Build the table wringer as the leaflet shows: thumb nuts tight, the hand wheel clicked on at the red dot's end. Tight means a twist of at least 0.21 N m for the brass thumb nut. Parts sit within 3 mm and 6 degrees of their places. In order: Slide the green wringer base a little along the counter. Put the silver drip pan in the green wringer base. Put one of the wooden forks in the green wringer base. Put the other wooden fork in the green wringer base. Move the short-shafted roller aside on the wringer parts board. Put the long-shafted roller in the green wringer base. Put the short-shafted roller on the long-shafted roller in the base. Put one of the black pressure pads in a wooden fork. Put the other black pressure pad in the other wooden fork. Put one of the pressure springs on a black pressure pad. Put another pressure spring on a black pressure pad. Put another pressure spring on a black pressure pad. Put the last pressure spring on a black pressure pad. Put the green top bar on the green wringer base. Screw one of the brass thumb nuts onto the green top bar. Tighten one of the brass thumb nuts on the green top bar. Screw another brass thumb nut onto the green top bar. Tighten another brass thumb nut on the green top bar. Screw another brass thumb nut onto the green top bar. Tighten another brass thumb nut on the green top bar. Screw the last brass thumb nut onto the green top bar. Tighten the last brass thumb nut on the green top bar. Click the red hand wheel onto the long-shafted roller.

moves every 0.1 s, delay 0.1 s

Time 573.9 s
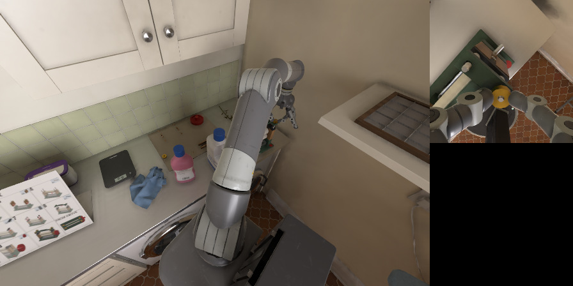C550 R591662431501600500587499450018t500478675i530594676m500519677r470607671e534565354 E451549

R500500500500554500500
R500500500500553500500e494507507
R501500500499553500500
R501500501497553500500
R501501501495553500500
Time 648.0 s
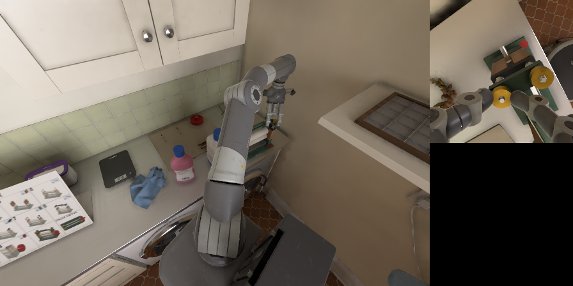C550 R584662443500600498498498400020t500478675i530595676m500521678r470598675e527581365 E451549

R498501499499500500500t500521491m500466483r500499500
R498500500496499500500t500507498m500488496
R498499500495496500500t500499500m500501500r500501500
R498498500499487500500t500498500m500502500r500501500
R498497498503478501500t500497500m500503500
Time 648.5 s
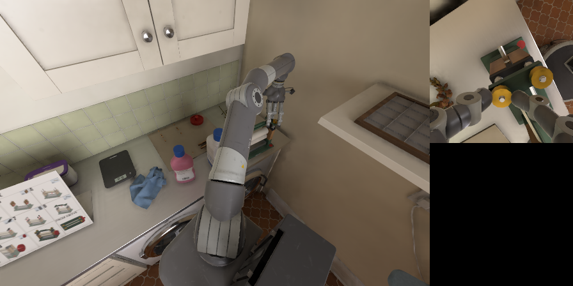C550 R584662443501600494508494400024t500476675i530595676m500524678r470598675e529583365 E451549

R499496498504472501500t500496500m500502500
R500498499503468501500t500497500i500502499m500503500r500501499
R500500500502468500500t500498500i500515492r500514492
R500502500501470500500t500498500i500520489r500516490
R500502499500477500500i500520488r500515490
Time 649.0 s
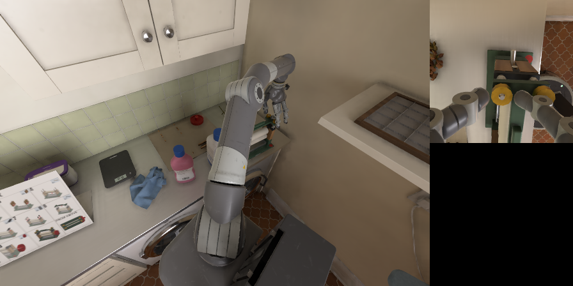C550 R583661443501600500561499421031t500472675i530607670m500527678r470609670e528576362 E451549

R501503500500486500500i500514490r500512491
R500503501500493500500i500510492r500511491
R499502500500497500500r500508493
Ri500504496r500505496
hold
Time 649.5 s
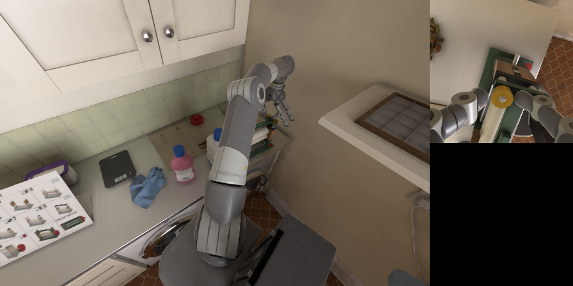C550 R583662443501600500573499431032t500471675i530623658m500527678r470624658e529575362 E451549

Rr500501499
hold
Rt500503501m500495500
Rt500504501m500494500
hold
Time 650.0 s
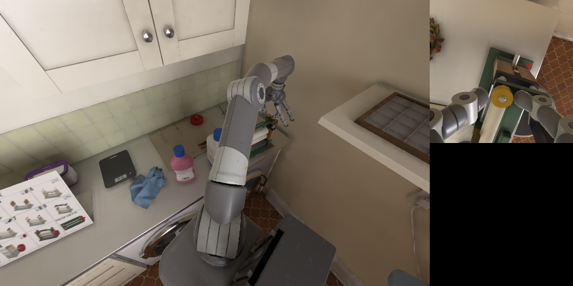C550 R583662443501600500572499431028t500473676i530624657m500524679r470621661e529575362 E451549

Rt500505500m500499500
Rt500505498i500500501m500491497
Rt500516494i500497503m500474489r500501499
Rt500525488i500493506m500459479r500497502
R500499500t500528486i500493506m500456475r500494505
